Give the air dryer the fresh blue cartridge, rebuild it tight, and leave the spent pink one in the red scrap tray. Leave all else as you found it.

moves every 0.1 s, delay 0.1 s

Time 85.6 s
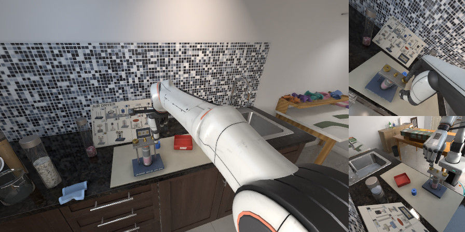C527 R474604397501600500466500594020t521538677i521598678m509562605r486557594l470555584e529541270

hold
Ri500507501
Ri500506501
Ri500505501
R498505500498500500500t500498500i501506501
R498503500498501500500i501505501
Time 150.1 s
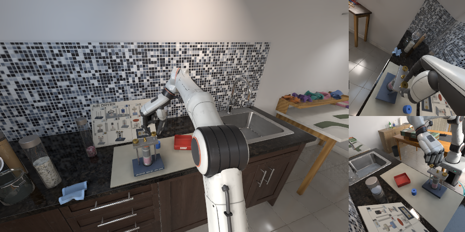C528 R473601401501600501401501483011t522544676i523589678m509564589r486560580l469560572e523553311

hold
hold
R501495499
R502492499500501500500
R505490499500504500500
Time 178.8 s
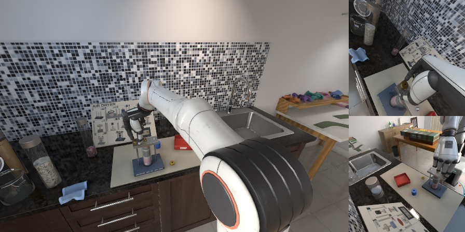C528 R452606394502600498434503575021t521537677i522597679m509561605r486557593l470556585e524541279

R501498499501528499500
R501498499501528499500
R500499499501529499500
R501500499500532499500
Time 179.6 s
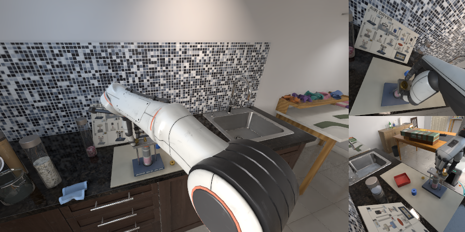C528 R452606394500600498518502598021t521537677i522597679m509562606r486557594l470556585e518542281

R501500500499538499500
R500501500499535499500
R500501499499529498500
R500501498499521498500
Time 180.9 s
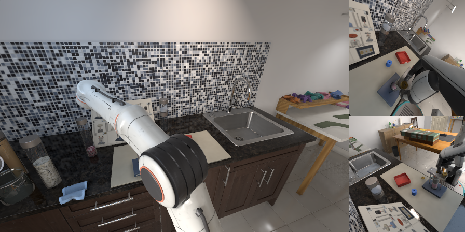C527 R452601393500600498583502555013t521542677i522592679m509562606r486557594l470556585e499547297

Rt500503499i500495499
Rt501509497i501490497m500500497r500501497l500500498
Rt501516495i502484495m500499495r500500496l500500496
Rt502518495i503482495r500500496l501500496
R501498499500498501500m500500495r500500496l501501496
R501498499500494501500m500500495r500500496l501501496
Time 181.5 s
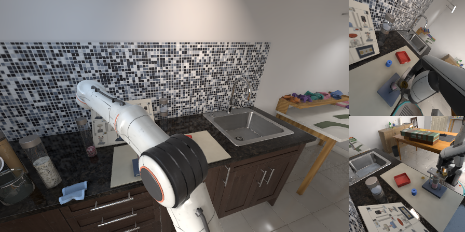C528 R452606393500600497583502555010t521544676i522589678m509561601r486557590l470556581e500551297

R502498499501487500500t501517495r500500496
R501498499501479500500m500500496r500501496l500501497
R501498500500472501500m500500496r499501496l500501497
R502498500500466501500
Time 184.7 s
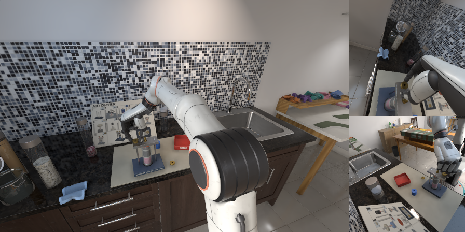C528 R451606393502600501402502518016t521541676i522592678m509564589r486560580l469560572e520545295

Rt500496500i499504500m500499506r500498509l500498504
Rt500498500m500498511r500499507l501497508
Rm500500506r500500504l500499503
R501499499500503500500m500501506r500500503l501497505
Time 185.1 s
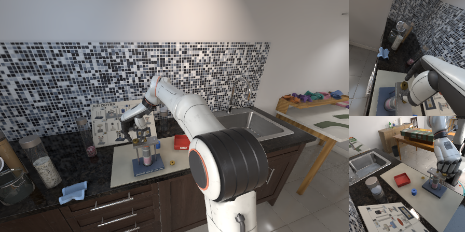C528 R451606393502600501402502518022t521536676i522597678m509562596r486557587l469557577e520545295

R501499499500507500500m500500503l501498504
R501499498500515500500m500499505r500500503
R501499499501524500500m500500503r500500503
R501498498501528500500m500501503r500500503l500501502
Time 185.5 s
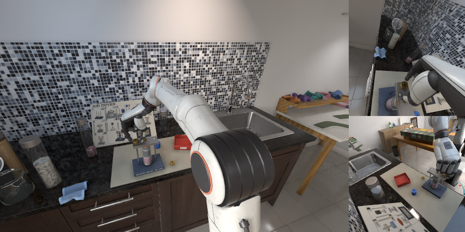C528 R451606393502600500406502535021t521536677i522597678m509561603r486557591l470555583e522543289

R501498498501529500500r500500503
R501499499501529500500
R501498499501529499500
R501498499501528499500
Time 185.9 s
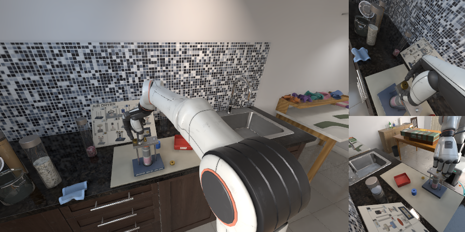C528 R452606394502600498431503572022t521536677i521597678m509562605r486557594l470555585e524541280

R500499499502527499500
R501499499502527499500
R501499499501528499500
R500499499500530499500
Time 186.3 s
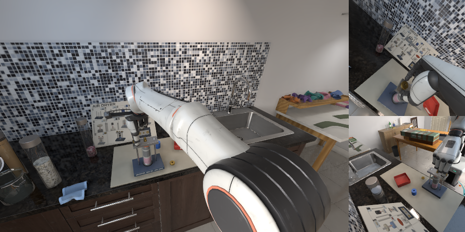C528 R452606394501600498467502594022t521536677i521597678m509562605r486557594l470555585e523541277

R500499499500534499500
R501499499500537499500
R501499500500537498500
R500500500500538498500
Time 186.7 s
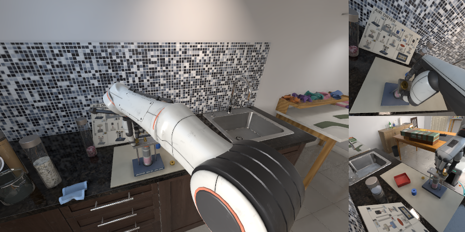C528 R452606394499600497519503598022t521536677i521597678m509562605r486557594l470555585e517542282

R500501499500538498500
R501500499499536498500
R501500500499533499500
R500501499499525499500
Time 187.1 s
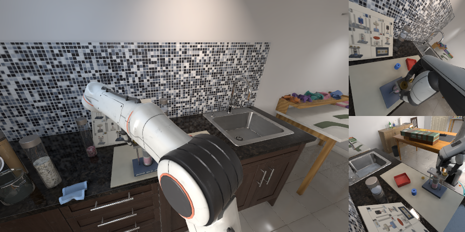C528 R452606394499600499564502577022t521536677i521597678m509562605r486557594l470555585e507546290

R501501499499517499500
R502500499499509499500
hold
hold
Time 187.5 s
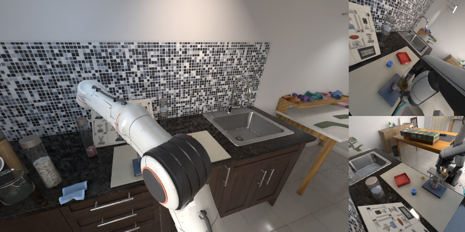C527 R452601393498600499583502556022t521536677i521597678m509562605r486557594l470555585e500546296

Rt500503500i500496500
Rt500505500i500494500
Ri500493500
Rt500504500i500493499
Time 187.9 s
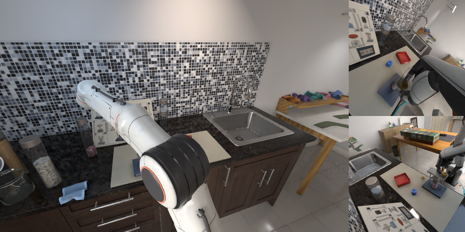C527 R452601393499600498583502556018t521539677i522594679m509562605r486557594l470555585e500546296

Rt500504500i500496499
R501499499t500504500i500499499
Rt500502499i500495499
R501499499500496500500t501508497i502488497m500500497r499500497l500500497
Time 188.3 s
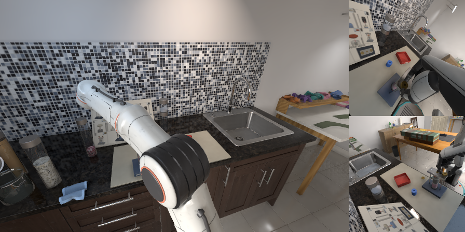C528 R452606394499600498583502556012t521543677i521591678m509562605r486557594l470555585e500551297

R502499500500491500500t502513496i503482495m500499495r500500496l501500496
R502498499500483500500t502516496i503481495r500500496l501501496
R501498499500474500500m500500495r500500496l501501496
R501498499500467501500m500500495r500500496l501501496
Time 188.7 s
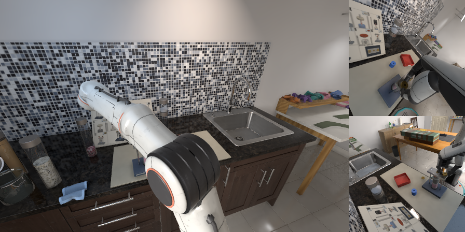C528 R452606394500600497570502571010t522544676i522588678m509562601r486557590l470556581e503549294

R501498499500463501500r500500496
R501498499501462501500m500500496r500501496l500501497
R501498499501462502500t500515495i503483494m500500496r500501496l500501497
R501498498501462502500
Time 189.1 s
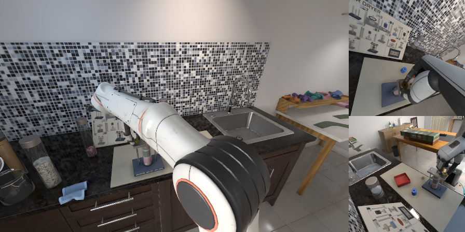C528 R452606394503600497521503598010t522544676i522588678m509562595r486558585l470557577e515543284

R501498498501464502500m500500496r499501496l500501497
R501498499501467502500
R501498499500470502500t500514496m500501497r499502498l500501498
R501498499500472502500
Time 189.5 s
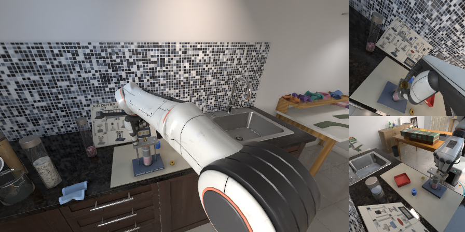C528 R452606394504600498463503593010t522544676i522589678m510563591r486559581l469559573e523541278

R501498499500472502500m500502498r500502499l500501499
R501498498500472502500
R501498499500472502500
R501498499499471502500
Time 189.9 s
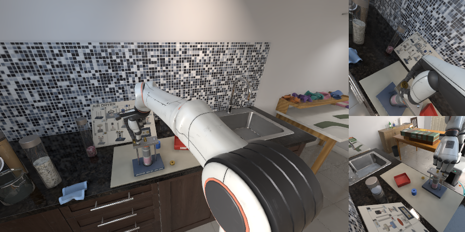C528 R452606394504600501428502569011t522544676i522588678m510565589r486560580l469560572e524541280

R501498499499471501500
R501498499499471501500
R501498498499472501500
R501498498498477501500
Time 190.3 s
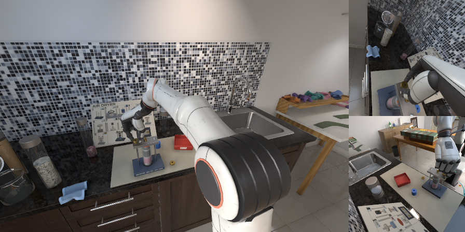C528 R451606394503600502405502532011t522544676i522588678m510565589r486560580l469560572e522543290

R501498499498485501500
R501498499499493500500
hold
hold
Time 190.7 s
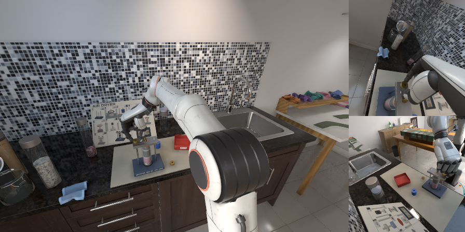C528 R451606393503600501402502518011t522544676i522588678m510565589r486560580l469560572e520545295

hold
Rt500513497i502485496
Rt500505499i501494499
Rt500499500i500501500
hold
Rt500498500i500501500
Rt500498500i500502500
Rt500496500i500504500
hold
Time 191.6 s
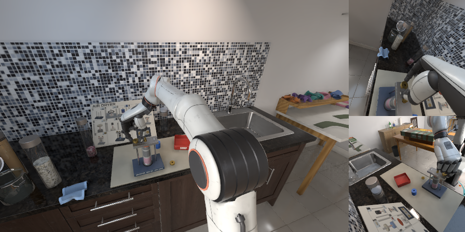C528 R451606393503600501402502518015t521541676i522591678m510565589r486560580l469560572e520545295

Rt500498500i500503500m500498506r500499502l501497503
Rt500499500m500497510r500497509l500498504
Ri499501500m499498512l501497508
R501499499500503501500t500499501m499500506r500499505l501499504
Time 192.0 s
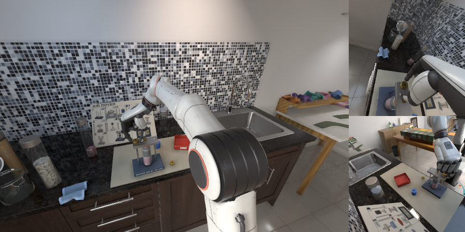C528 R451606393503600501402502518019t521538676i522595678m510562596r486558585l469557575e520545295

R501499499500508501500m499502505r500500503l502497505
R502499498500516500500m500500503r500500503l501498504
R501499498500524500500m500500503r500499504
R501498498501528500500m500500503r500500503l500500502
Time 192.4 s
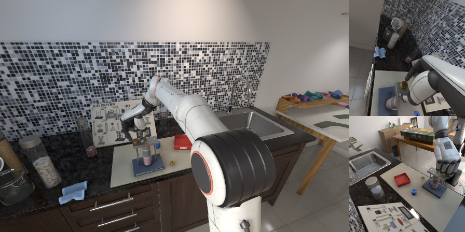C528 R452606393502600500405502531021t521537677i521596678m509562602r486557590l470554581e521544291

R501498499501529500500m500500503r500500503l500501502
R501498499501529500500
R501499499501528499500
R501499498501528499500
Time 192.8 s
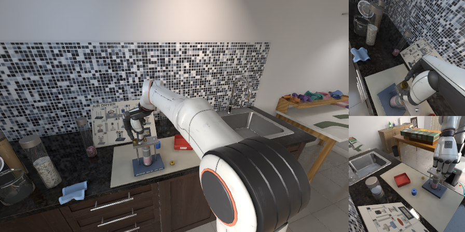C528 R452606394502600498431503573020t521537677i521596678m509562605r486557594l470555584e524541280

R500499499502528499500
R500498499502528499500
R500499499501528499500
R501500499500531499500
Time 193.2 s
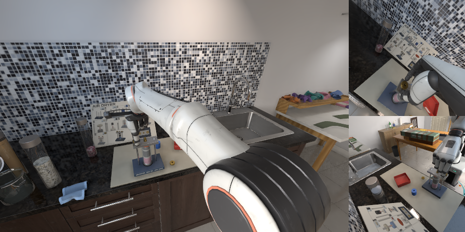C528 R452606394501600498468502595020t521537677i521596678m509562605r486557594l470555584e523541277

R501500499500534499500
R500499499501536499500
R500499499500538498500
R501499500500539498500
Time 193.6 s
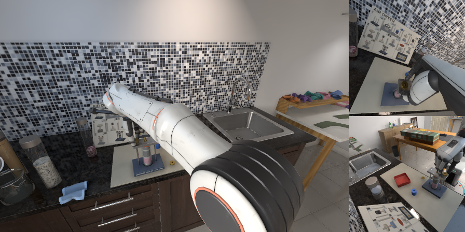C528 R452606394499600498520502598020t521537677i521596678m509562605r486557594l470555585e516542282

R501500500499538498500
R500500499499535499500
R500501499499532499500
R501501499499524498500
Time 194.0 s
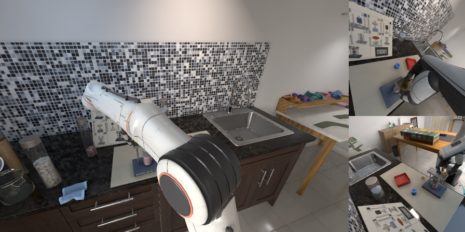C528 R452606394498600499565502576020t521537677i521596678m509562605r486557594l470555585e507546290

R501500499499516499500
R501500499499509499500
hold
hold
